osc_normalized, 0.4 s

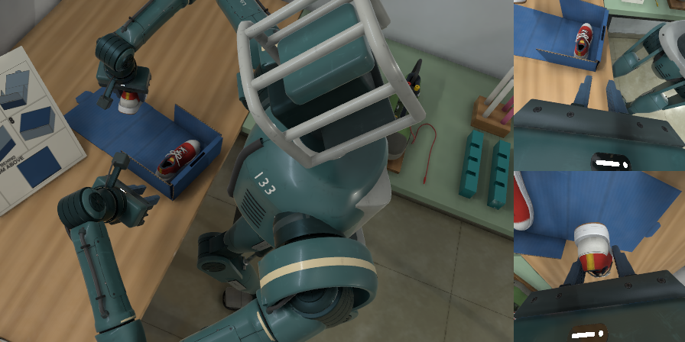R 369 -366 922, -6 -30 -95, 98 -20 0, 46. L 323 -66 944, -47 -53 -71, -75 66 0, 28. Base. Camera 263 450 1838, -17 -53 -83, -99 10 13

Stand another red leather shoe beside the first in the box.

[-0.134, 0.273, 0.003, 0.008, -0.007, -0.399, 0.28, 0.000, 0.000, 0.000, 0.000, 0.000, 0.000, 0.49, 0.000, 0.000, 0.000]
